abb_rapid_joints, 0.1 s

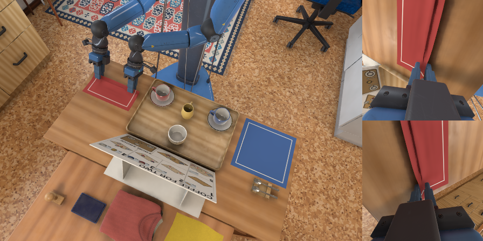R joints 19 -17 108 10 -65 -112, 417 -298 19, 46 0 -89, 89 0 46, 14. L joints -55 9 81 -24 -75 -32, 418 -118 20, 47 1 -88, -88 0 -47, 16. Torso joints 694. Base. Camera 877 273 926, -41 -11 -91, -40 91 7
T_ROB_R: MoveAbsJ [19.4,-17.0,107.7,9.8,-64.7,-111.5], vmax, fine, tool0;
T_ROB_R: g_MoveTo 13.8;
T_ROB_L: MoveAbsJ [-55.1,8.6,81.3,-23.6,-74.8,-31.7], vmax, fine, tool0;
T_ROB_L: g_MoveTo 15.9;
Set_torso [693.8];
Set_base [0.0,0.0,0.0];

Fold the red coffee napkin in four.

T_ROB_R: MoveAbsJ [19.4,-17.0,107.8,9.8,-64.7,-111.5], vmax, fine, tool0;
T_ROB_R: g_MoveTo 16.0;
T_ROB_L: g_MoveTo 15.8;
Set_base [0.0,-0.2,0.0];
